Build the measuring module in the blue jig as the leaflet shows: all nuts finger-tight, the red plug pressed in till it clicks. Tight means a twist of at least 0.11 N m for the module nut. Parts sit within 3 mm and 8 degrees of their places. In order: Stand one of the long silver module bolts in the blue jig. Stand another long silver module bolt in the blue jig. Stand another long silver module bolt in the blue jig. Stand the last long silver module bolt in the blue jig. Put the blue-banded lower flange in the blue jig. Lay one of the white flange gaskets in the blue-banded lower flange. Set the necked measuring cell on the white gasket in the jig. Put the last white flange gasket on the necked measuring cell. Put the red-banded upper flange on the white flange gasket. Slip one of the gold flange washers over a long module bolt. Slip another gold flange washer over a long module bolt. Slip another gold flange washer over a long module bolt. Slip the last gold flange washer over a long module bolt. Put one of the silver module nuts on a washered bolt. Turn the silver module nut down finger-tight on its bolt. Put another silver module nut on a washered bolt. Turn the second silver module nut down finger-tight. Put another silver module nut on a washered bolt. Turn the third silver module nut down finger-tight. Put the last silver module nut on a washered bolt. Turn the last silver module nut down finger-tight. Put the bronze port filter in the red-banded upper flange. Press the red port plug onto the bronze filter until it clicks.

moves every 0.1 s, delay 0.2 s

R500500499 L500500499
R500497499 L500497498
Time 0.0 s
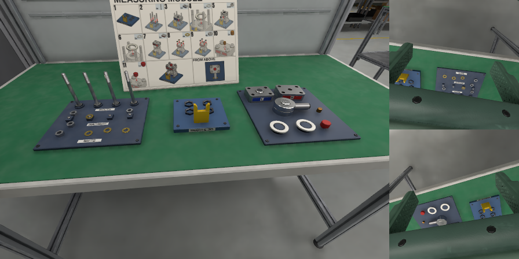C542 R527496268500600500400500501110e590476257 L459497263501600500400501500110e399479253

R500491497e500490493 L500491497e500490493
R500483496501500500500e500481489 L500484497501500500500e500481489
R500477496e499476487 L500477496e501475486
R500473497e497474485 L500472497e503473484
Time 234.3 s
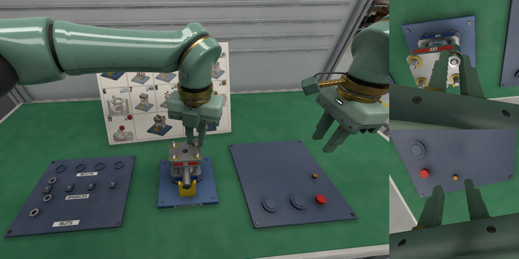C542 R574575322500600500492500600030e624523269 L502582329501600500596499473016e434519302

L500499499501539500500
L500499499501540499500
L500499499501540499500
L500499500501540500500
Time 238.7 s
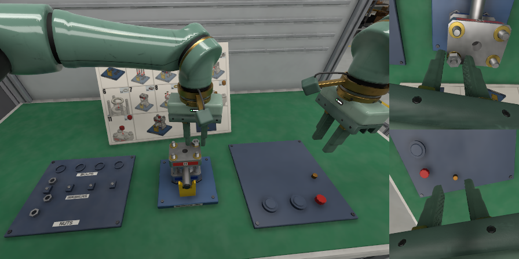C542 R574575322500600500492500600030e624523269 L501582329502600498400502501026e435515301

L501500500500469501500
L500500500500469501500
L499499500500469500500
L499499499500469500500
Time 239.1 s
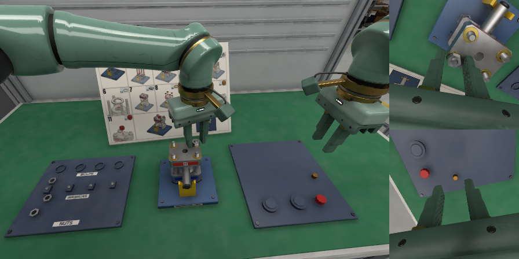C542 R574575322500600500492500600030e624523269 L501582329502600499410501456026e436515301

L500500499500470500500
L501500499500470500500
L500500500500469500500
L499499500499469500500
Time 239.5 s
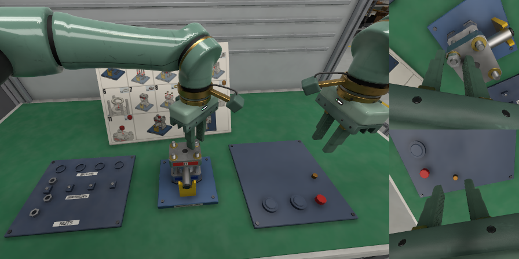C542 R574575322500600500492500600030e624523269 L501582329502600499440501420026e435515301

L500499499499469500500
L500499499500469500500
L500500499500469501500
L500500500500469501500
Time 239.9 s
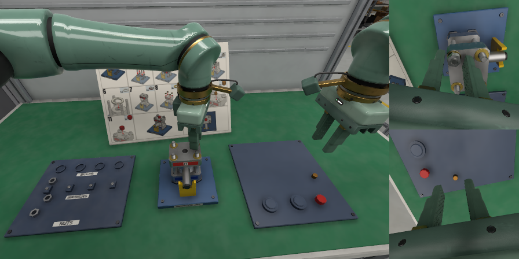C542 R574575322500600500492500600030e624523269 L501582329502600499482500402026e435516301

L500499500500469500500
L500499499500469500500
L500499499499469500500
L500500499499469500500
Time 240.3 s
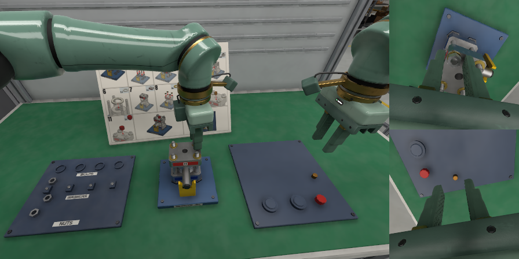C542 R574575322500600500492500600030e624523269 L501582329502600500528499404026e434517301

L500500499500469500500
L499500499500470501500
L499499500500470501500
L500499500500469500500
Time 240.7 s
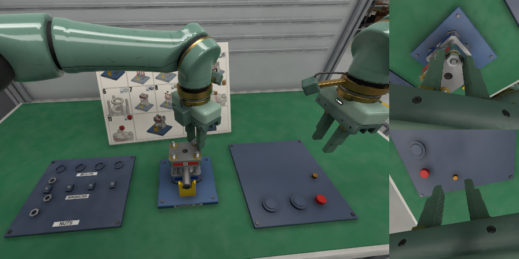C542 R574575322500600500492500600030e624523269 L502582328502600500568499427026e434518301

L501499499500469500500
L500500499499473500500
L500500500500484500500
hold
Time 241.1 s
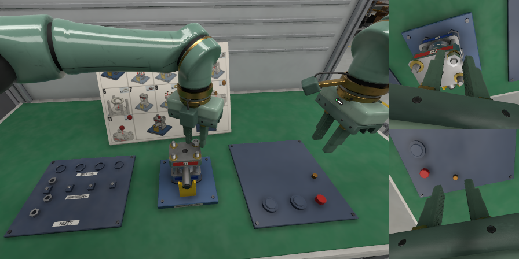C542 R574575322500600500492500600030e624523269 L502582328501600500593499464026e434518302

hold
hold
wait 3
L499499499500500500495
hold
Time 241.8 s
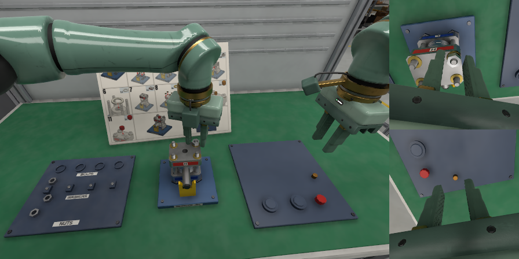C542 R574575322500600500492500600030e624523269 L502582329501600500596499473026e434519302

L500499500500500500495
hold
L500500499500500500495
hold
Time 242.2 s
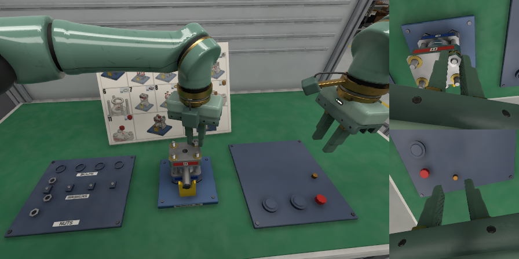C542 R574575322500600500492500600030e624523269 L502582329501600500596499473017e434518302

L500500499500500500495
L500500500500500500504
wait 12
L500499499500505500500
L500499499500520500500
L500500499500534500500
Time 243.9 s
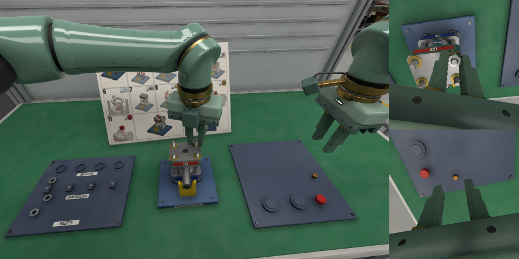C542 R574575322500600500492500600030e624523269 L502582329501600500596499473016e434518302

L500500499500539500500
L500500499501540499500
L500500500501540499500
L500500500500540500500
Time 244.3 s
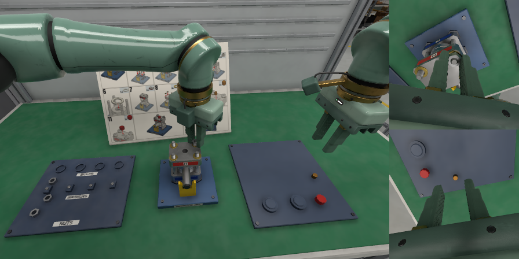C542 R574575322500600500492500600030e624523269 L502582329501600500577499436016e434518301

L500499500500540500500
L500499499501540499500
L500499499501540499500
L500499500500540499500
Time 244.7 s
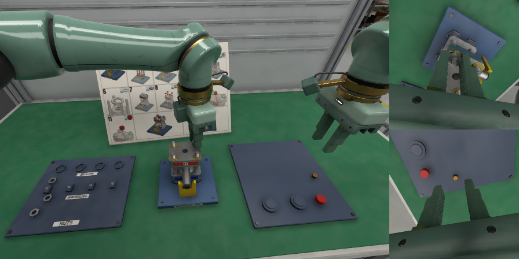C542 R574575322500600500492500600030e624523269 L501582329501600499527499404016e435517301

L501499500500540499500
L500499499501540499500
L500499499501540499500
L500499500501539500500
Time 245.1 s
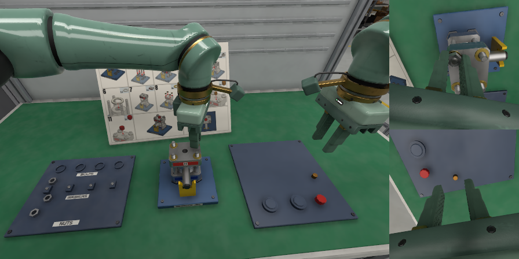C542 R574575322500600500492500600030e624523269 L501582329502600499468499405016e435516301

L500500500501540500500
L500500500500540499500
L500499500500540499500
L500499499501540499500
